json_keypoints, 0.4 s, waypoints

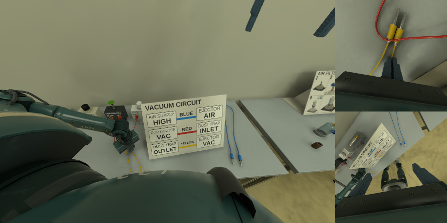R 451 -69 562, 0 0 -100, 0 -100 0, 110. L 277 332 13, 1 6 -100, 93 -36 -1, 3. Base. Head 24 46. Camera 103 33 603, 64 28 -72, 40 -92 0
{"right": {"points": [451.5, -69.3, 681.8, 451.5, -4.3, 561.9, 451.5, -134.3, 561.8]}, "left": {"points": [275.4, 325.5, 133.3, 287.7, 328.3, 13.4, 266.3, 336.5, 13.6]}, "base": [0.0, 0.0, 0.000], "head": [0.415, 0.799]}

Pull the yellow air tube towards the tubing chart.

{"right": {"points": [451.2, -69.2, 681.6, 451.2, -4.2, 561.6, 451.2, -134.2, 561.6]}, "left": {"points": [265.7, 309.4, 135.5, 280.4, 311.1, 16.0, 262.1, 319.1, 15.5]}, "base": [0.2, 0.1, 0.000], "head": [0.414, 0.797]}
